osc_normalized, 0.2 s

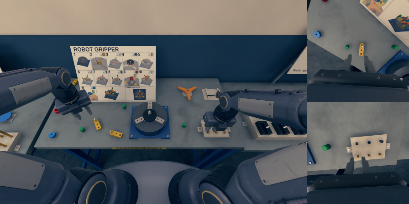R 307 -267 60, 0 0 -100, -1 -100 0, 22. L 351 307 122, 0 0 -100, 51 -86 0, 38. Base. Head 0 54. Camera 44 0 646, 58 0 -81, 0 -100 0

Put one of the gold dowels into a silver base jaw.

[-0.003, 0.004, -0.004, 0.000, 0.000, 0.000, 0.59, 0.000, 0.000, 0.000, 0.000, 0.000, 0.000, 0.32, 0.000, 0.000, 0.000, 0.000, 0.000]
